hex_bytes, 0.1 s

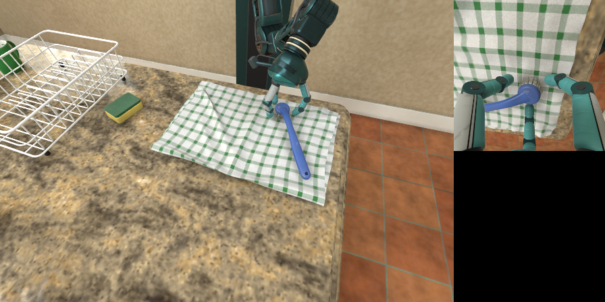R 135 465 517, -6 99 -8, 74 10 66, 65, tips 0 -40 152, 34 19 152, -38 22 152. Camera 498, -3 79 61, 100 4 0

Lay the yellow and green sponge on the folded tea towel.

7FA7FC7E38008008008A08007DC7FF81B8138017EE8087FF
